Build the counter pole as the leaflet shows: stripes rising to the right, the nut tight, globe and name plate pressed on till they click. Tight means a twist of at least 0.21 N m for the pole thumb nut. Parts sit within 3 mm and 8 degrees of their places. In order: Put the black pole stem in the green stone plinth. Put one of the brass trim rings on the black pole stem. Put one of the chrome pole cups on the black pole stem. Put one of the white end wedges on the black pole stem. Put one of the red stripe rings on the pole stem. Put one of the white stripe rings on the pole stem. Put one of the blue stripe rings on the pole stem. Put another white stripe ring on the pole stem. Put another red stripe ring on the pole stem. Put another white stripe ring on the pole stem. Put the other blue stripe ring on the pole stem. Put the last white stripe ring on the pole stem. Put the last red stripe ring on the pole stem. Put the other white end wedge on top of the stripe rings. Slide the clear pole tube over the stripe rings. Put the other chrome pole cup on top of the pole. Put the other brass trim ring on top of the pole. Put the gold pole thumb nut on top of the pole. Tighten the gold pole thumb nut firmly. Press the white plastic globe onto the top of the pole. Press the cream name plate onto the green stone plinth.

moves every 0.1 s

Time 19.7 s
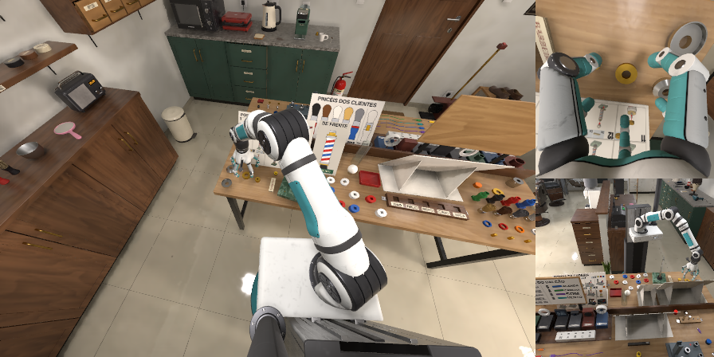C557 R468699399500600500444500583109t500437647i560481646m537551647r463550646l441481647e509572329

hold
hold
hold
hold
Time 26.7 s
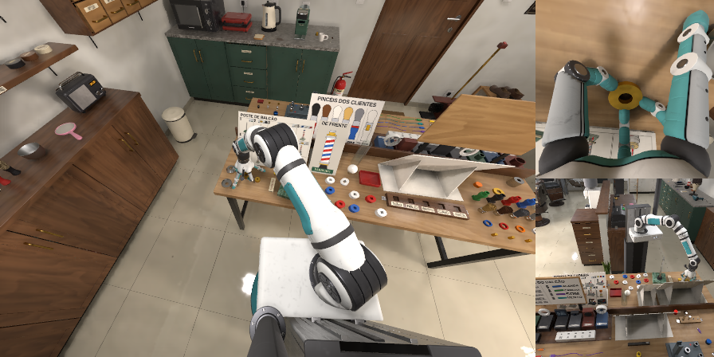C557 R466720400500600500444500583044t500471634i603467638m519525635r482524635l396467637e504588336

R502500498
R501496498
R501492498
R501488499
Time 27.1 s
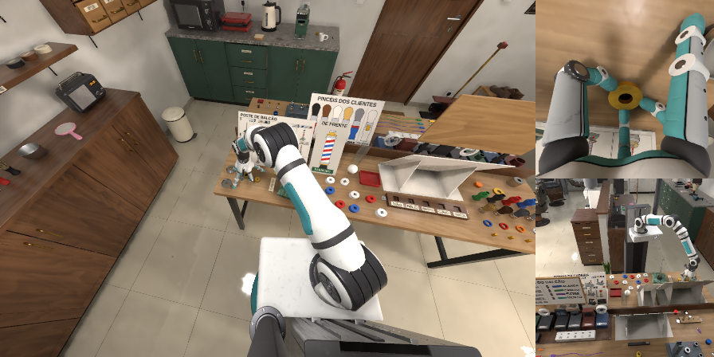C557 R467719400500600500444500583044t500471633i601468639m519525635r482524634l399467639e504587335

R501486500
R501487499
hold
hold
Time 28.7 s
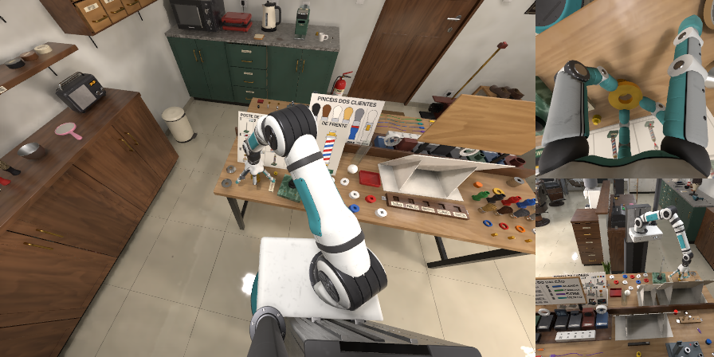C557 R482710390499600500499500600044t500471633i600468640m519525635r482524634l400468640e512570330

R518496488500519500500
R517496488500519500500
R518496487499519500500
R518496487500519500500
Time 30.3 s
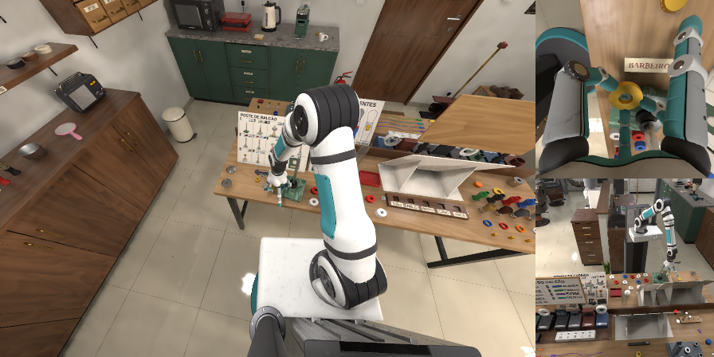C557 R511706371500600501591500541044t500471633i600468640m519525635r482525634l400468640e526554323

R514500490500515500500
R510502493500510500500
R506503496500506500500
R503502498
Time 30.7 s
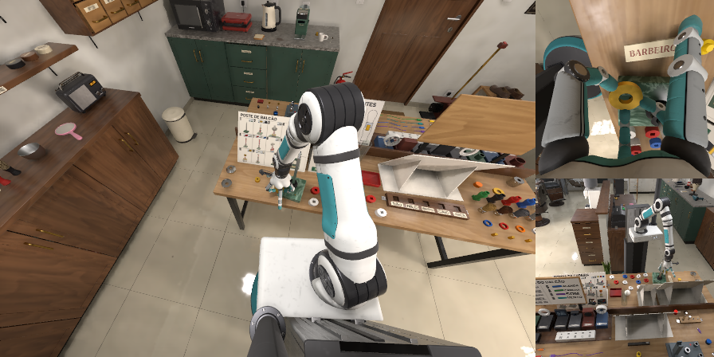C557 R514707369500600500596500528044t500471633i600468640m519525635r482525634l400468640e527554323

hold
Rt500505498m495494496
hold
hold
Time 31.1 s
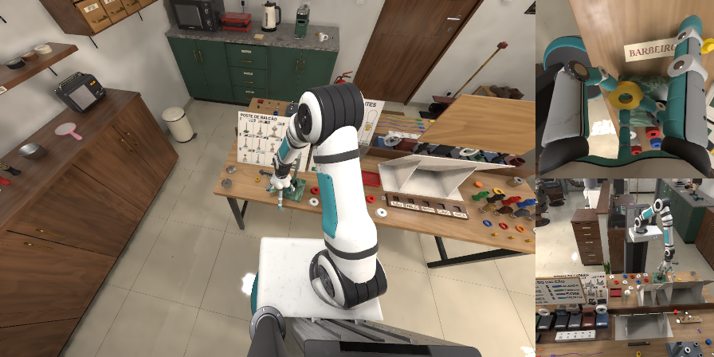C557 R514707369500600500596500529045t500470634i600468640m519524634r482524634l400468640e528554324

R501501499500500499500
R501504499501500499500
R501509498501500498500
R501511497502500497500
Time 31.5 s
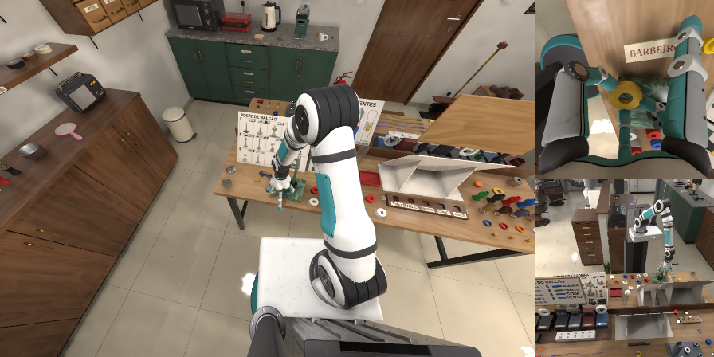C557 R514710368503600501596497528044t500470634i600468640m519524634r482524634l400468640e526555325

R500510498
R500506498501500498500t500505497m496496498r502496498
R501503499t500502499m499499499r501499499
Rt500499500m500500501r500501500
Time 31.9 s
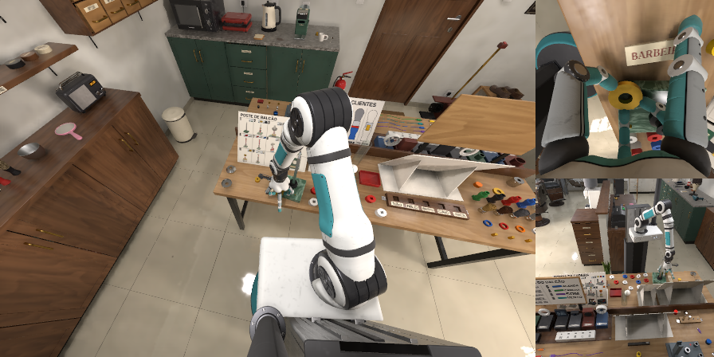C557 R514713368505600503596494528046t500470634i600468640m519525635r482525634l400468640e525558326

R501497499m501500501r500501500
R501494499t500499500m501501502r500501500
R501490499t500499500m501501503r499501500
R501488499t500495501i501500499m502504506r497504502l499500499
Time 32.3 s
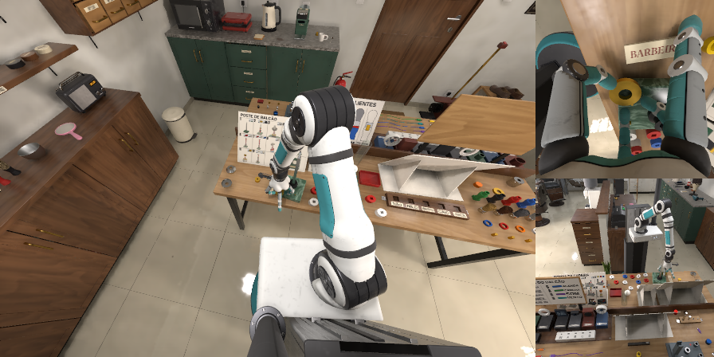C557 R514710368505600503596494528049t500468634i600468640m521526638r481526635l400468640e525556325

R501485499t500492506i506498495m503506508r495507507l493498495
R501483499t500492508i505498496m504508508r495507507l490497492
R501489499i512496490m503505504r497504505
R501496499t500499503m501502501l493498494
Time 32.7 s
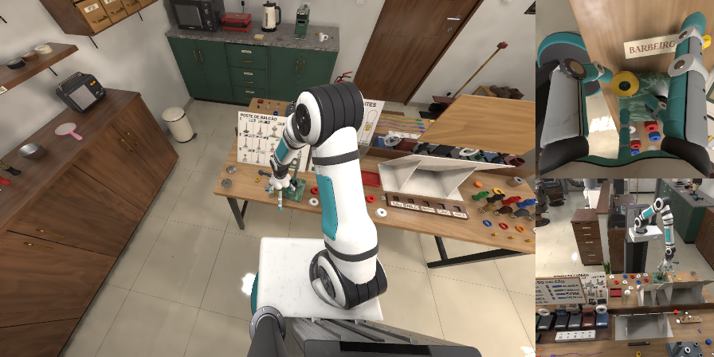C557 R514705368505600503596494529066t500460642i604466637m525534646r476533642l393466635e526552322

Ri508497493m499500498l493498494
R501499499i504499496m499499497
Rt500500499i507498494l498499498
Rt500494502i503499497m503505501r497505503l503501502
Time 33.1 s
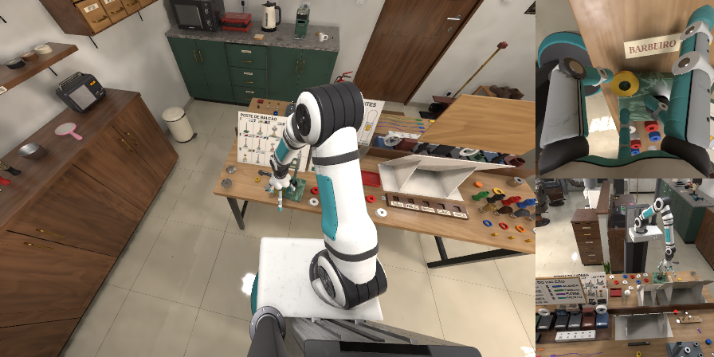C557 R514705368505600503596494528065t500460642i608465634m524533643r476533642l388464630e526552322

Rt500477507i494502504m513518506r487518507l512503509
Rt500463507i482506512m521529506r480527507l520506513
Rt500461502i479507512m522530502r476533501l520506511
Rt500473499i484505509m518524498r482524498
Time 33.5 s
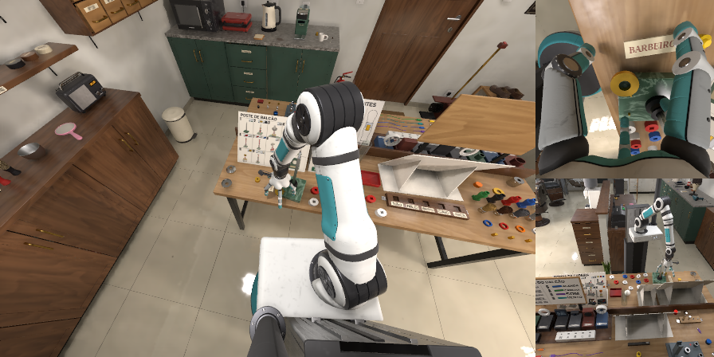C557 R514705368505600503596494528142t500420649i591470644m546563649r454564649l411471647e526552322

Rt500486498r490514497
Rt500492498
hold
Rt500500499i497501500m499499500r501499500l502501500
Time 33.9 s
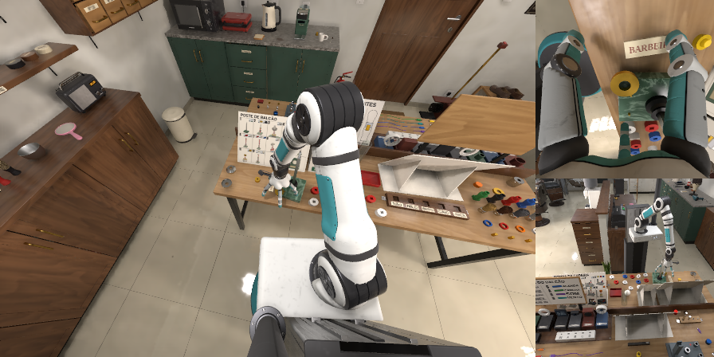C557 R514705368505600503596494528158t500409647i586472647m553573647r447572647l414472647e526552322

R499499499t500502500r501499500l502501500
R497500498
R495500497t500505500i497501500m498497500r502497500l503501500
R494500497500500499500i496501500l505501500
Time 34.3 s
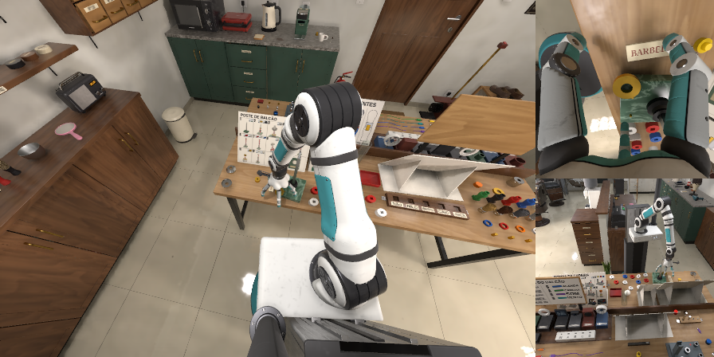C557 R512706368505600503596494528156t500414647i582473647m551570647r449569647l418473647e525553322

R492500497t500504500i496501500m498497500r502497500
R491501496501501499500t500504500i495501500m498497500r503496500l505502500
R491501496501501499500t500507500i496501500m496495500r504494500l504502500
R491501496500500499500t500509500i495502500m495493500r505493500l505502500
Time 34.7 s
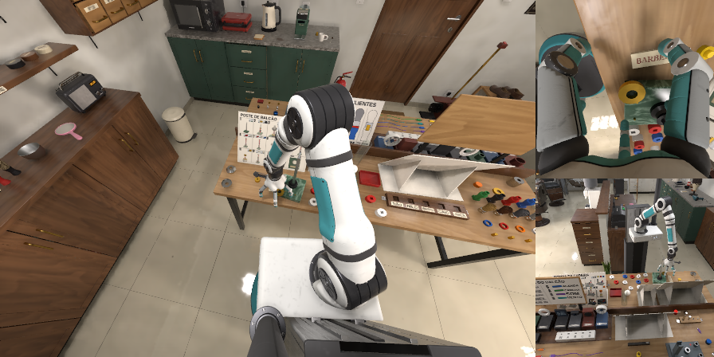C557 R508706367507600503596492528143t500421647i576475647m547565648r454564647l424476647e522553321

R491500497t500509499i494502499m494492499r506492499l507502499
R491500497500500499500t500507499i492503499m494493499r505493499l505501499
R491500497t500506500i491503500m495493500r502498500l506502500
R492501497500500499500t500505500i496502500m498497500r502497500l505502500
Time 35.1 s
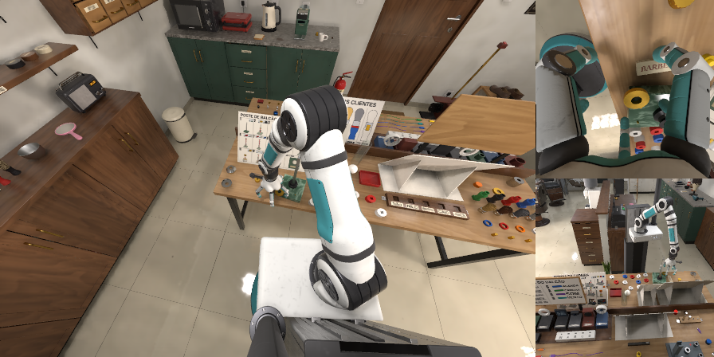C557 R504707366509600503596491528123t500430646i567478647m540556647r459557647l431478646e519554321

R494501497t500505500i495502500m498496500r503496500l506502500
R496500498t500499500i496501500m498497500r502497500l505502500
Rt500501500r502497500l504501500
Rt500502500m499499500r501499500
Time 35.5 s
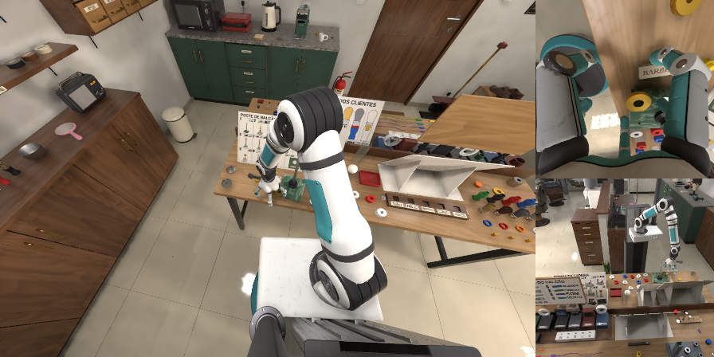C557 R503707365509600503596490528117t500432646i563479647m539553647r461553647l437480646e518555321

Rt500501500i496501500m498497500r502497500l504501500
Rt500506501i489504500m494491500r507491500l511504500
Rt500501500i500501500m500500499r500500499l500500501
Ri503499500m502503500r498502500l497499500
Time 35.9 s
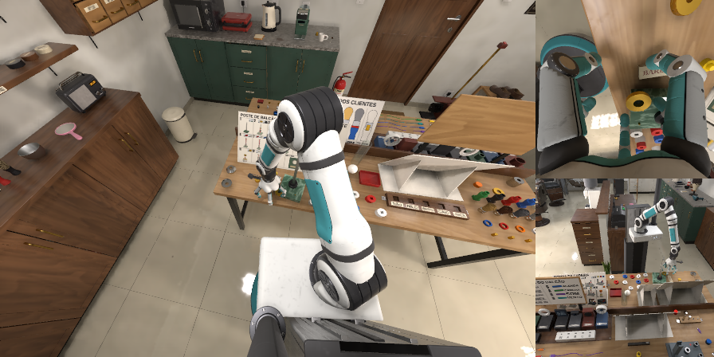C557 R503707365509600503596490528107t500436647i558482647m536549647r464549646l442481647e518555321

Rm503505500
hold
hold
R501501499
R501504499
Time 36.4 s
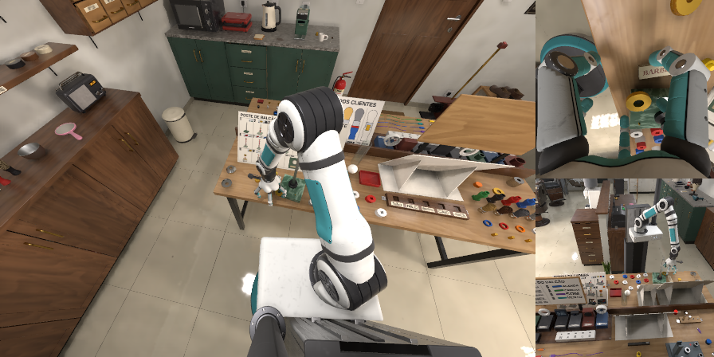C557 R503707365509600503596490528114t500435646i562480647m538552647r462552647l438480646e518555321

R501507499501500499500
R501509499
R501508499
R501505499
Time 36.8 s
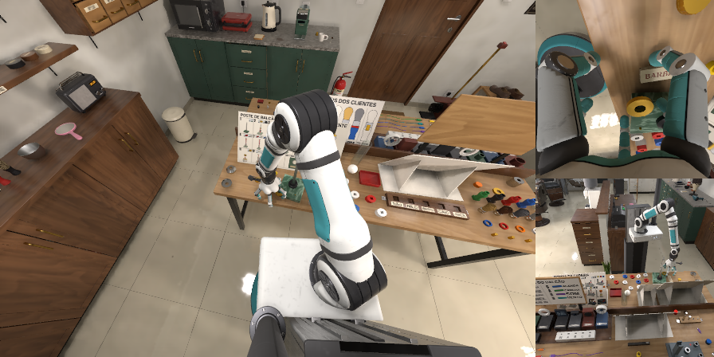C557 R503711365510599503595489528114t500435646i562480647m538552647r462552647l438480646e516557323

R501502500
hold
hold
Rt500503500i498501500m499499500r501499500l502501500
Rt500506500i495502500m497496500r503496500l505502500
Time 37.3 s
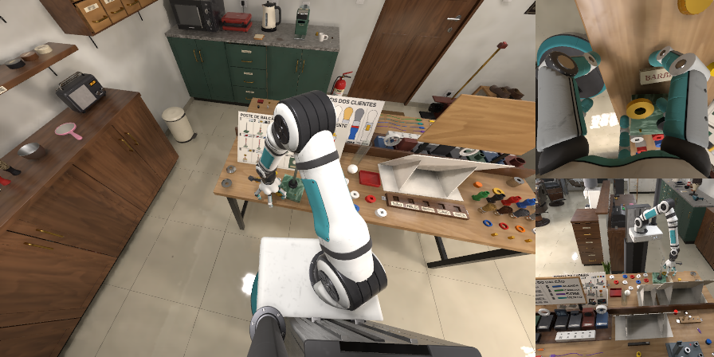C557 R503712365510599504595489528112t500436646i561480647m538552647r462552647l439480646e516558323

hold
Ri496501500r503497500l504501500
Rt500503500i494502500m497495500r504495500l507502500
Rt500500501i499500500m500499500r501499500l501500500
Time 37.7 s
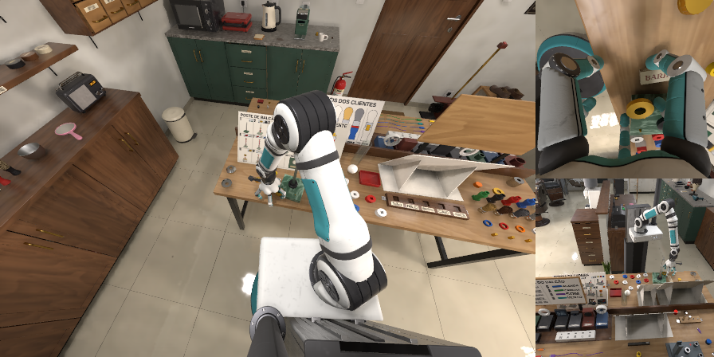C557 R503712365510599504595489528101t500442646i555482647m534547647r466547647l445482646e516558323

Rt500503500i495502500m497496500r503496500l505502500
R502499499t500508499i489503499m493491499r507491499l511503499
R503499499t500503500i497501500m498498500r502498500l503501500
R503499500t500504500i497501500m498497500r502497500l503501500
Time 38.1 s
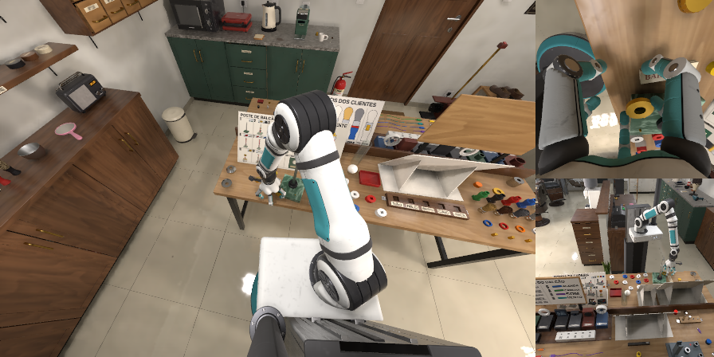C557 R503712365510599504595489528090t500446646i549484646m532543647r469542647l451484646e517558323

R503499500t500504500i497501500m497497500r503497500l503501500
Rt500505500l504501500
Rt500505500m496497500
Ri495502500m495495499r505495499l505502500
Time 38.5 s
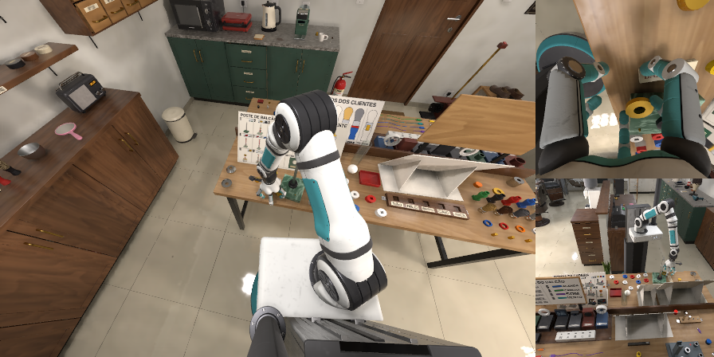C557 R504712365510599504595489528084t500452646i546485646m531540647r469540647l454485646e517558323

R501499499t500508499i488504498m490489498r509489498l512504498
Rt500513497i481506495m486483495r514483495l518506495
Rt500499500i503499500m497501500r502502500l497499500
Rt500494501i509497502m499506501l491497502
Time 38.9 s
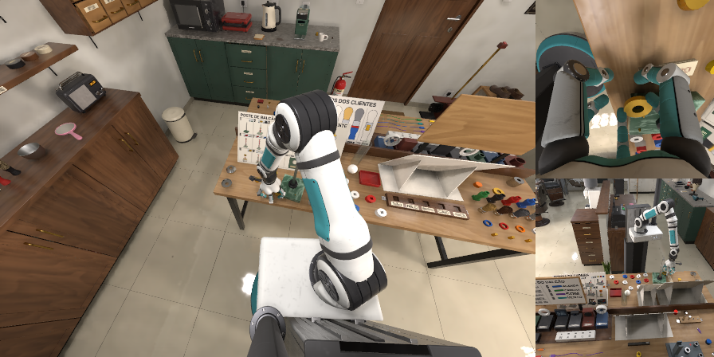C557 R504712365510599504595489528070t500458645i536488645m529533646r471532646l463488645e517558323

Ri512496503m500509501r499509501
Rm498507501r502507501
hold
R501496499m497505500r504505500
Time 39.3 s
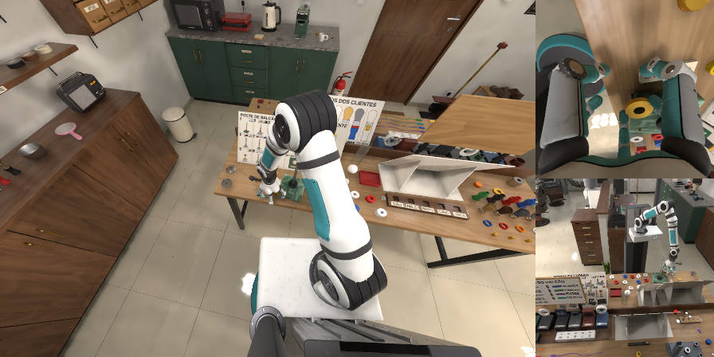C557 R504712365510599504595489528081t500453646i545486647m530539647r470539647l456486646e517558323

R502491499m496503500r504504500
R503481500500499500500r505503500
R504470501m495501499
R505458502500498500500
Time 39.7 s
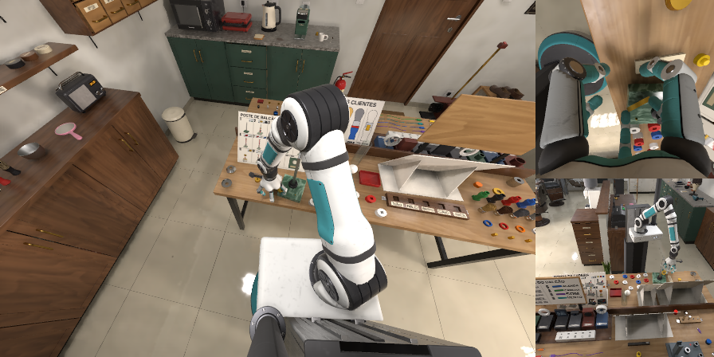C557 R505702366510599504595489529082t500453646i545485647m527542647r473542647l455485646e519553319

R506449502500497500500m496499499r504499499
R507445501500496500500m501497500r499497499
R507445502500496500500r498496500
R508445502499496500500m502498500
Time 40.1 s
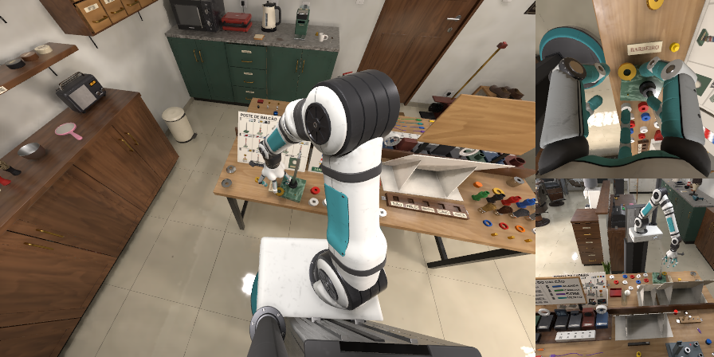C557 R507679367510599505593489534079t500453646i545485647m527539646r473539646l455485646e527540306

R508444502499496500500
R508444502500496500500
R507445502500497499500
R507445503499497499500
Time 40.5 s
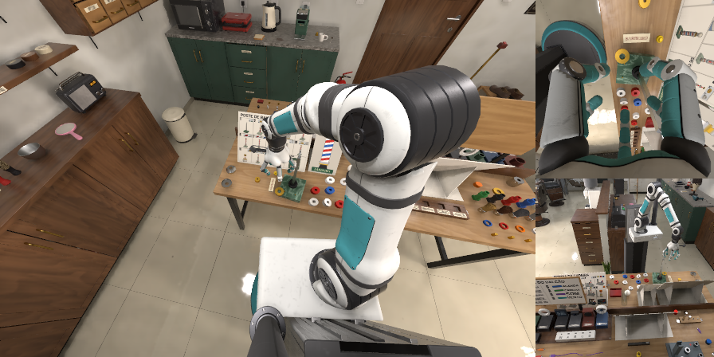C557 R510656368510599505591489539079t500453646i545485647m528539646r473538647l455485646e534532292

R508447504499496500500
R515455507500496500500
R523465510500496500500
R529481513
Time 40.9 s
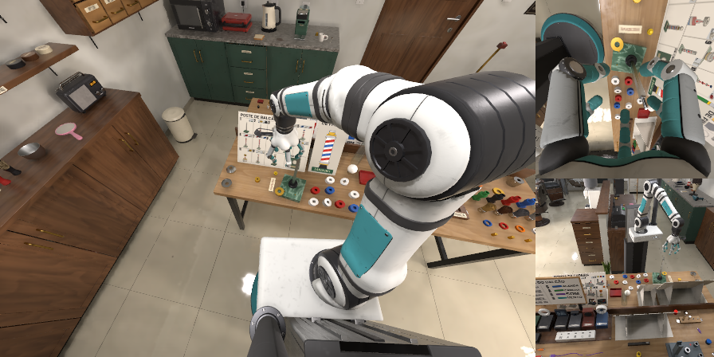C557 R517638372509599506589490545079t500453646i545485647m528539646r473538647l455485646e539529283

R529495513500498499500
R521504509500498499500
R511506504
R504505501
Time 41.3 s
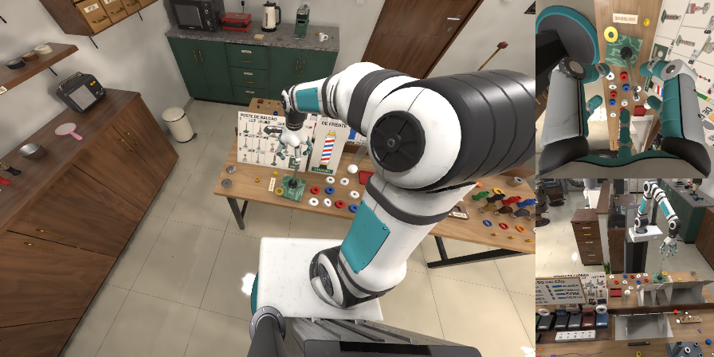C557 R524640376509599505588489547079t500453646i545485647m528539646r473538647l455485646e540530285

R501503499
hold
hold
hold
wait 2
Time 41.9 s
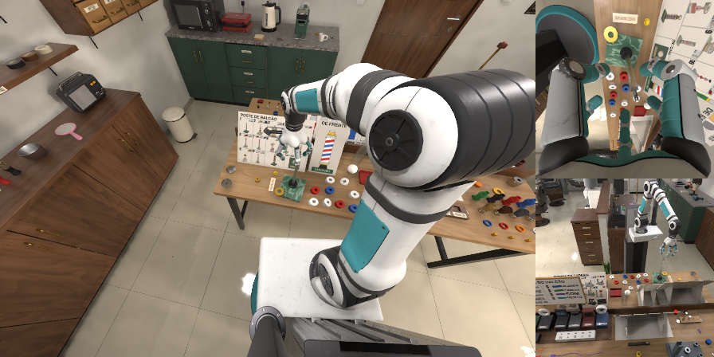C557 R524641376510599505588489547079t500453646i545485647m528539646r473538647l455485646e540530285

R496503496500501500500t500499500i502500500m501501500r499501500l498500500
R490509494500502500500t500498500i502499500l498499500
R484520491500504500500t500496500i504499500m502503500r497503500l496499500
R481530490500506500500t500498500i502499500m501501500r499501500l498499500
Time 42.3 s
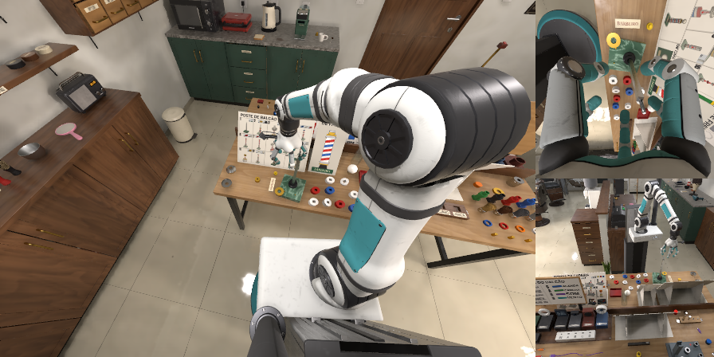C557 R519647373510599505590489543083t500450646i547485647m529540646r471540647l453485646e539530287

R482538490500506501500t500496500i504499500m503503500r497504500l496499500
R485543492500507501500t500498500i502499500m501501500r499502500l498499500
R488546492501507500500t500495500i505498500m503504500r497504500l495498500
R488546493501506500500t500498500i502499500m501502500r499501500l498499500
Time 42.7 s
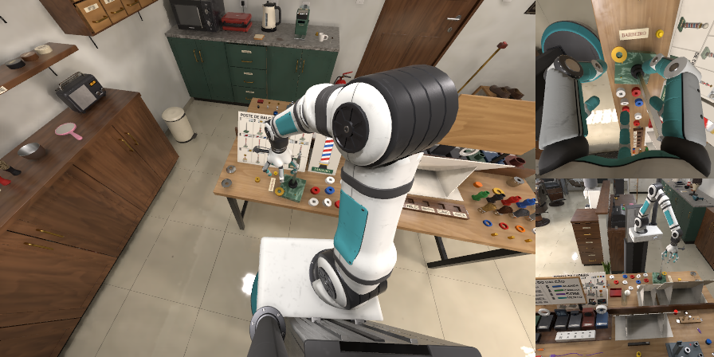C557 R512666370511599504594489533090t500446646i551483647m531543646r469543647l449483646e533534296

R489547492500505501500t500496500i504499500m503504500r497504500l496499500
R489547492500505501500t500499500i502500500m501502500r499502500l498500500
R489547492t500495500i505499500m503504500r497504500l495499500
R488546492t500499500i502499500m501501500r499501500l498499500
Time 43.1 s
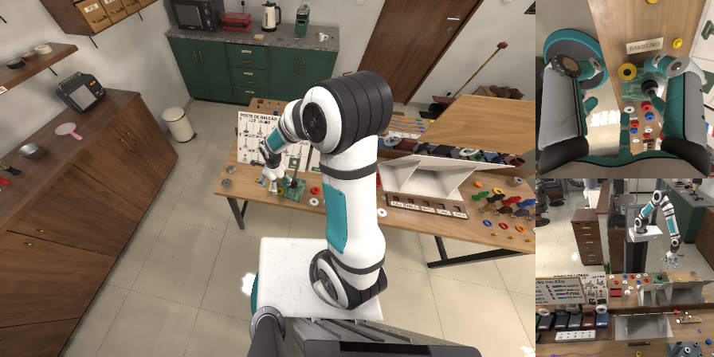C557 R507687367511599503595489528097t500443646i554483647m533546646r467546647l446483646e526542308

R488544493t500496500i504498500m503504500r497503500l496498500
R490542494t500499500i501499500m501501500r499501500l499499500
R493535495t500495500i504499500m503504500r497504500l496499500
R496526497t500494500i506498500m504505500r496506500l494498500
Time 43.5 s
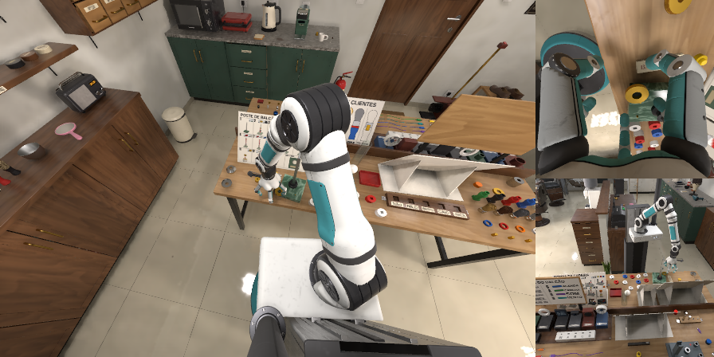C557 R503704365511599503595489528104t500440646i557481647m535549646r465548647l443481646e519551318

R498515498t500494500
R500507498r498503500
R501502499
hold
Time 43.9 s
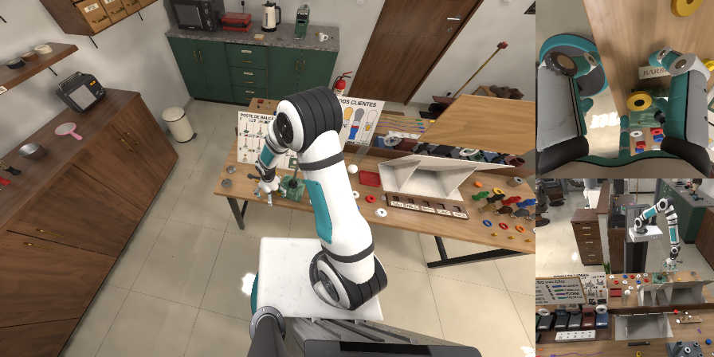C557 R502707365510599503595489528113t500435646i561480647m538552646r462552647l439480646e517554320

hold
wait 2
R501501499
R501504500
R502508500
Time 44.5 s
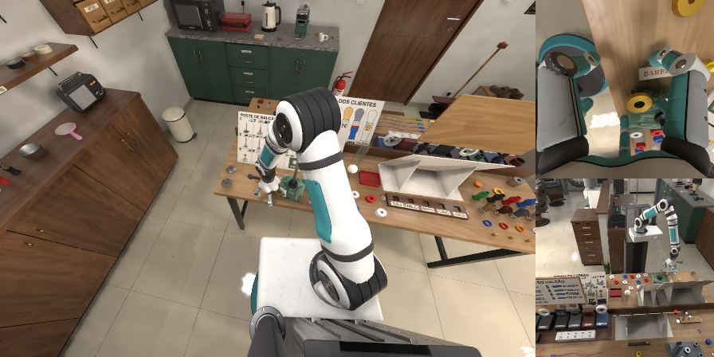C557 R502709365510599503595489528114t500435646i562480647m538552646r462552647l439480646e517555321

R502509500
R502508500
R501506500
hold
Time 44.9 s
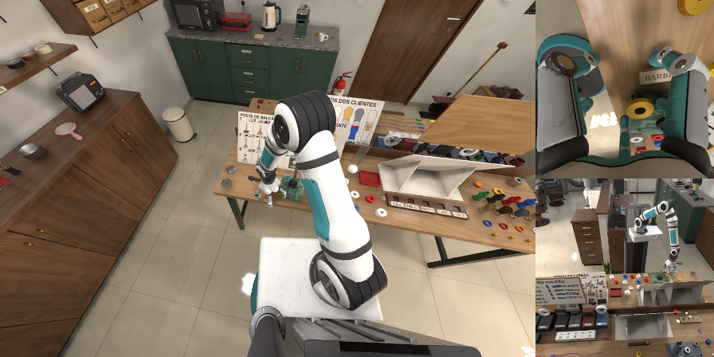C557 R503712366510599503595489528114t500435646i562480647m538552646r462552647l439480646e516558323

hold
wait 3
R501500499t500505500i497501500m498497500r502498500l504501500
R501501499t500508500i494502500m496494500r504495500l507502500
R502500499t500510500i490503500m494492500r506492500l510503500
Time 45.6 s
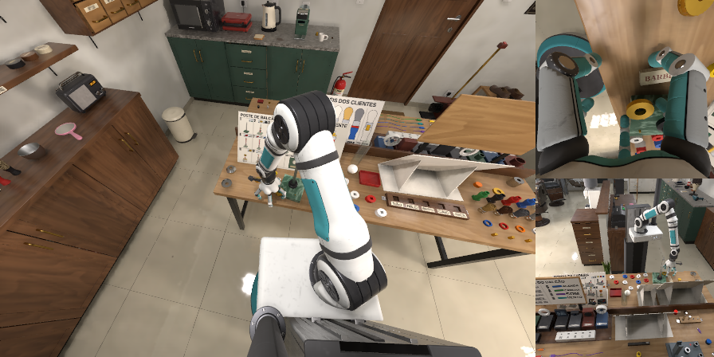C557 R503712366510599503595489528108t500439646i559481647m537550646r463551647l441481646e516558323

R503499500t500505500i490503500m496495500r506491500l505502500
R504499500t500505500i489504500m496495500r507491500l506502500
R504499500t500504500i495502500m497496500r503496500l505502500
Rt500505500i495502500m497496500r499501500
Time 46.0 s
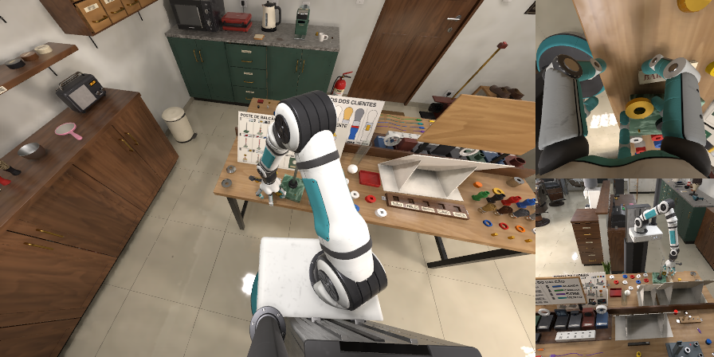C557 R504712366510599503595489528091t500446646i548484647m533544646r469542647l449483646e517558324

Rt500505500m500501500l505502500
Rt500505500l504502500
Rt500502500i496501499m496496500r505494499l504502500
Rt500507499i488504497m491488498r511487497l511504498
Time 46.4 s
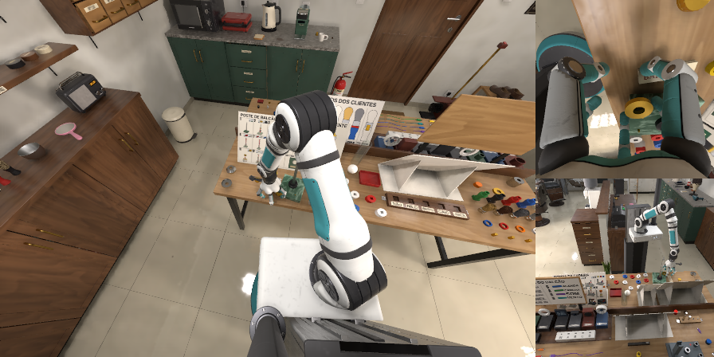C557 R504712366510599503595489528088t500452646i545485646m532543646r468543647l454485647e517558324

Rt500512497i482506495m486482496r515481495l518505496
Ri484505496l516505496
Rt500495501i509497502m497503500r501505501l493497501
Ri515495504m499507501r502511502l487496503
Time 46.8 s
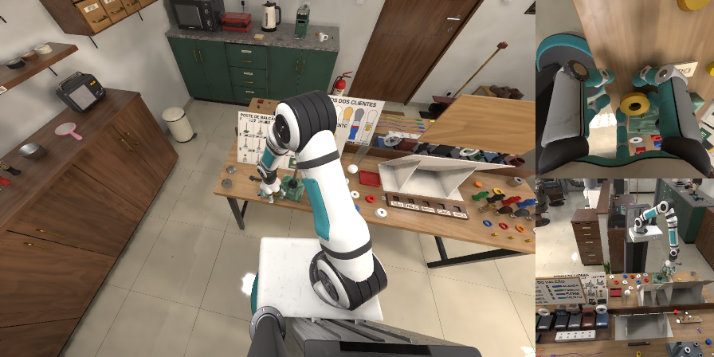C557 R504712366510599503595489528067t500461644i531490643m531531645r470529645l468490644e517558324

Rm498508501r502513502
Rm496506501
Rm495504501r503504500
Rm498501500r501500500
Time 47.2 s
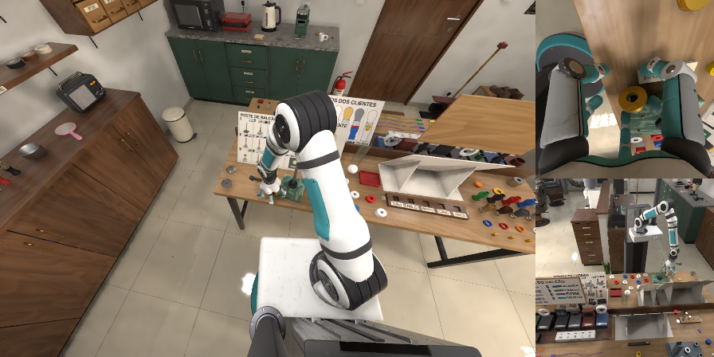C557 R504712366510599503595489528082t500453646i545485647m528541647r472542647l456486646e517558324

Rm500498500r500497500
hold
hold
Rm500499500
